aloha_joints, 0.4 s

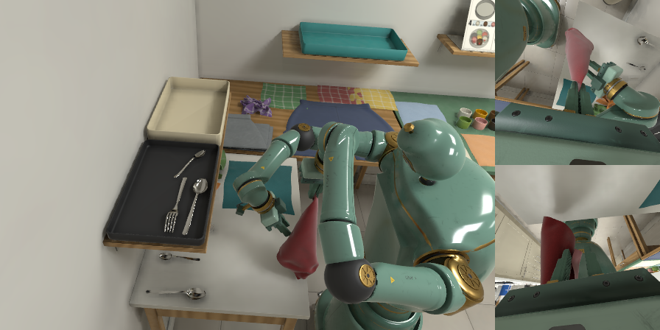R joints 106 7 -93 69 -99 131 11, 444 -3 171, -60 3 -80, 9 -99 -10, 26. L joints 125 18 -69 102 161 -129 -126, 395 20 362, 7 -14 -99, 99 10 6, 2. Torso joints 245. Base. Camera 575 650 1028, 0 -74 -68, -100 -5 5
[2.182, 0.319, -1.205, 1.784, 2.814, -2.258, -2.191, 0.02, 1.845, 0.119, -1.627, 1.204, -1.730, 2.280, 0.196, 0.23, 0.245, 0.000, 0.000, 0.000]

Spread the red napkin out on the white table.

[2.183, 0.319, -1.205, 1.784, 2.814, -2.259, -2.191, 0.03, 1.793, 0.148, -1.598, 1.300, -1.732, 2.217, 0.294, 0.23, 0.245, 0.000, 0.000, 0.000]
